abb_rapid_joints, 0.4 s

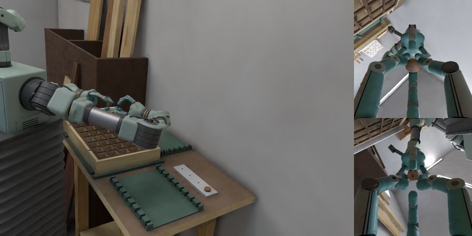R joints 49 75 -61 101 -30 78 24, 406 -243 214, 0 100 0, -56 0 83, 15, tips 0 -16 133, 13 8 132, -14 8 133. L joints 34 3 -38 112 -119 62 37, 407 -190 216, 0 -100 0, 100 0 8, 23, tips 0 19 147, 18 -10 146, -17 -10 146. Torso joints 378. Base. Camera -691 -1046 715, 85 38 -37, 44 -89 11
T_ROB_R: MoveAbsJ [49.0,74.8,-61.3,100.7,-30.2,77.9,23.6], vmax, fine, tool0;
T_ROB_R: g_MoveTo 15.3;
T_ROB_R: Set_thumb [0.0,-15.8,132.9];
T_ROB_R: Set_index [13.1,7.8,132.0];
T_ROB_R: Set_middle [-13.6,8.3,132.9];
T_ROB_L: MoveAbsJ [34.2,3.4,-38.4,111.6,-119.2,62.3,37.1], vmax, fine, tool0;
T_ROB_L: g_MoveTo 22.9;
T_ROB_L: Set_thumb [0.0,19.3,146.6];
T_ROB_L: Set_index [17.5,-9.6,146.4];
T_ROB_L: Set_middle [-16.6,-9.6,146.1];
Set_torso [378.3];
Set_base [0.0,0.0,0.0];

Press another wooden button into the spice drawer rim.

T_ROB_R: MoveAbsJ [49.0,74.9,-61.2,100.1,-30.4,78.8,23.3], vmax, fine, tool0;
T_ROB_R: g_MoveTo 15.6;
T_ROB_R: Set_thumb [0.0,-15.7,132.9];
T_ROB_R: Set_index [13.7,8.5,131.4];
T_ROB_R: Set_middle [-13.6,8.1,132.9];
T_ROB_L: g_MoveTo 8.2;
T_ROB_L: Set_thumb [0.0,11.5,143.4];
T_ROB_L: Set_index [8.0,-4.1,141.8];
T_ROB_L: Set_middle [-7.8,-5.2,142.0];
